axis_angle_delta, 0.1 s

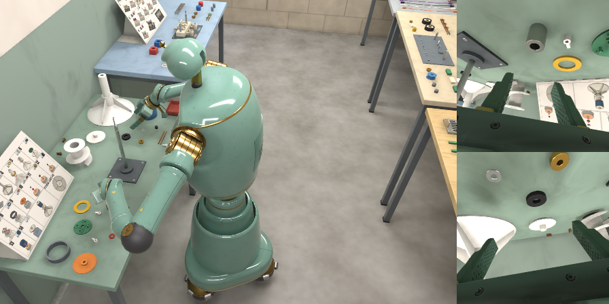R 498 -242 826, 69 15 -71, -21 98 0, 110. L 448 231 826, 52 -45 -73, 64 77 -2, 56. Base. Camera -220 1119 1992, 13 -72 -69, -98 -19 0

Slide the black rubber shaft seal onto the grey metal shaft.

right position: 0.1 0.1 -0.2
left position: -0.1 0.0 -0.2
base: 0.0 0.0 0.0
